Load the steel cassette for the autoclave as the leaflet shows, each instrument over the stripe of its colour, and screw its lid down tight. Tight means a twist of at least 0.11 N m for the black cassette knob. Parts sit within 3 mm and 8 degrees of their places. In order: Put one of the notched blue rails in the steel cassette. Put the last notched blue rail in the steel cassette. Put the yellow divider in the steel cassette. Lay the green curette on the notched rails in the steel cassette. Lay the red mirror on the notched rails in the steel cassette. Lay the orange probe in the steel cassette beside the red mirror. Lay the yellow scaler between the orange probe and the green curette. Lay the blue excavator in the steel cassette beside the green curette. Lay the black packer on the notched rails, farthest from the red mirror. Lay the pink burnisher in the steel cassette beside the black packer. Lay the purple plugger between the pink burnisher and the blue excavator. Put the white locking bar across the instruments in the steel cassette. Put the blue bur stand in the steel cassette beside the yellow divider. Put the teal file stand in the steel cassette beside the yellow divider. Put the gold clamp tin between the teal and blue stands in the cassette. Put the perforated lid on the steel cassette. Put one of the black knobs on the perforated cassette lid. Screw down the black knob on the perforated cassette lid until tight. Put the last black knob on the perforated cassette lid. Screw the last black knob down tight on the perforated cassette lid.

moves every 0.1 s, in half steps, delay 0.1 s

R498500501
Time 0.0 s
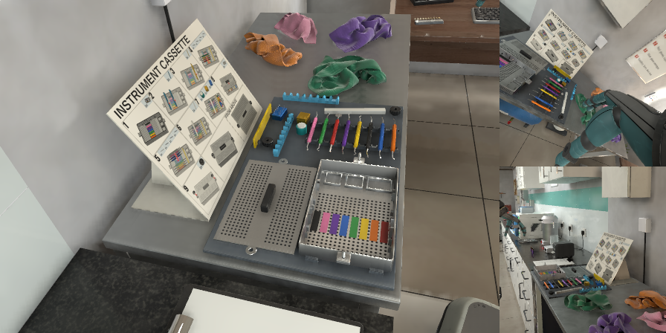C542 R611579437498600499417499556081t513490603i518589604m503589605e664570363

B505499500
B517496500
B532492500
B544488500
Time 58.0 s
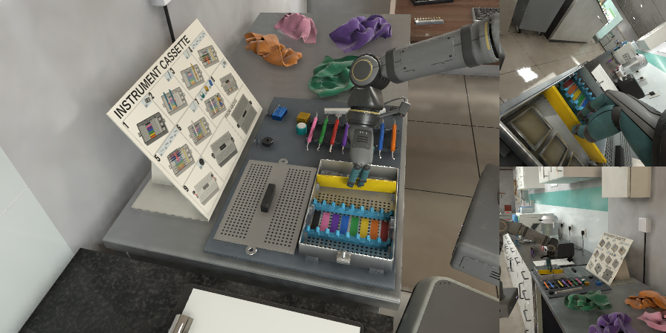C542 R540648399493600501474499403000t512531604i518543605m502543605e613574390

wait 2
R501500502501498502500
R501498502
R501498504
R501498504500498500500
R501500504500498503500
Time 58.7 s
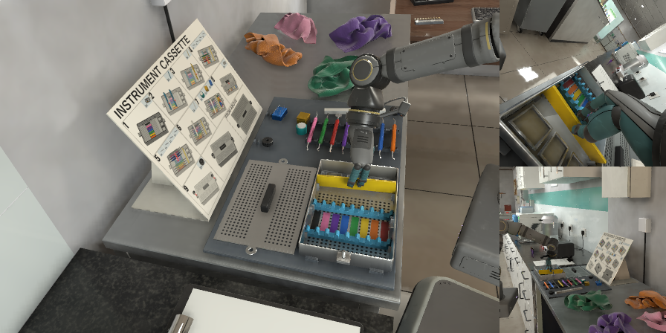C542 R540648399493600501475499403000t512531604i518543605m502543605e613574390

R503502503
R503502503501500504500
R501502502501500504500
R501504502501500504500
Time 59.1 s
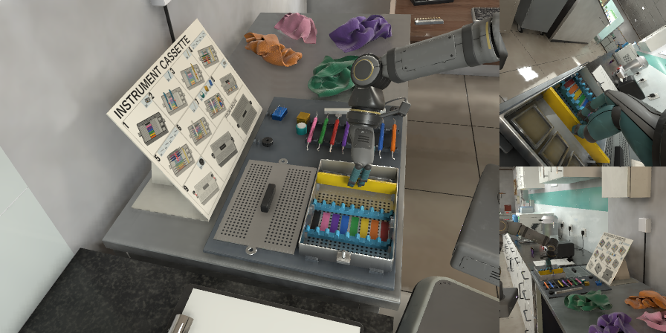C542 R541648400492600501476499403000t512531604i518543605m502543605e613573391

R501504502501500504500
R501504502502500506500
R503504503
R503504503501500504500
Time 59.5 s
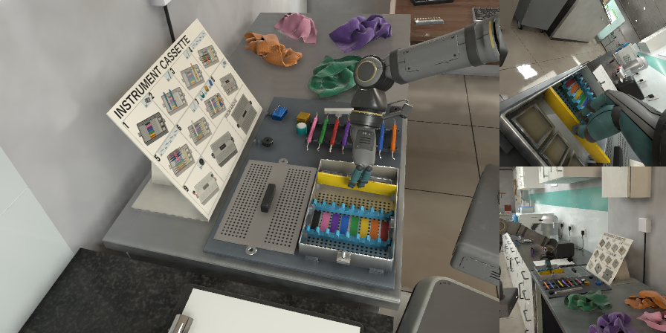C542 R541649400489599502476499403000t512531604i518543605m502543605e614573391

R503504503500500506500
R503506503
R501506502
R501506502
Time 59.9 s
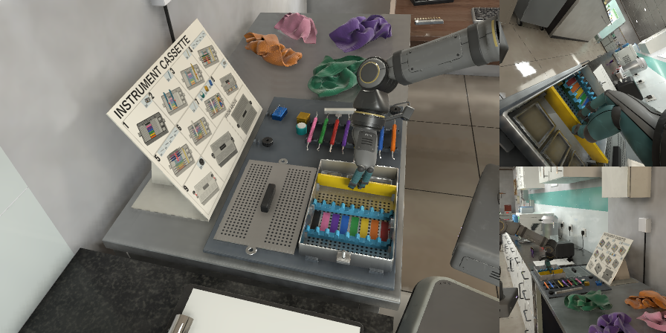C542 R541650400486599502476499403000t512531604i518543605m501543605e616572392

R501506502
R501506502
R501506502
hold
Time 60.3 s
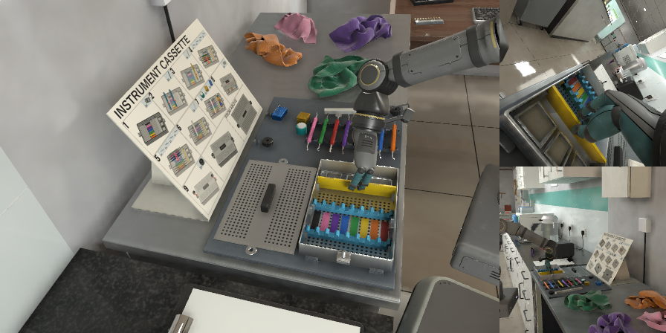C542 R541651400486599502476499403000t512531604i518543605m501543605e615573391

R500504503
R500504503
R501506504
R503506503
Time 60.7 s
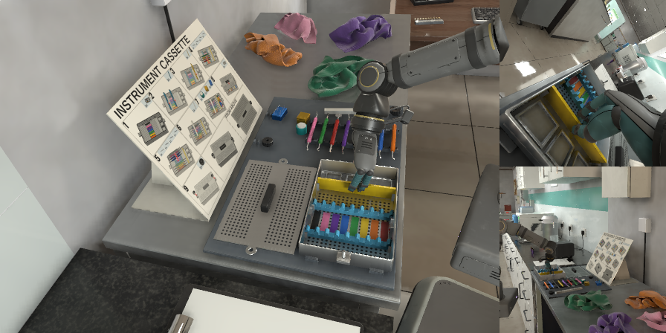C542 R541652400486599502476499403000t512531604i518543605m501543605e615573391

R501506502t500519492m503491494
R501506502
R501508502
R501498502m498495497
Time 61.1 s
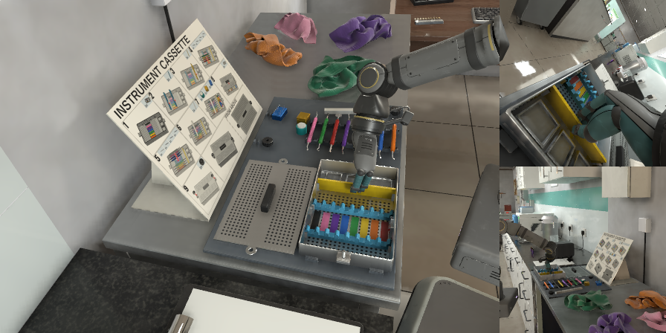C542 R541652400485599502476499403000t511531604i518543605m506543605e614573391

Rt501519492m497496498
hold
Rm500493496
hold
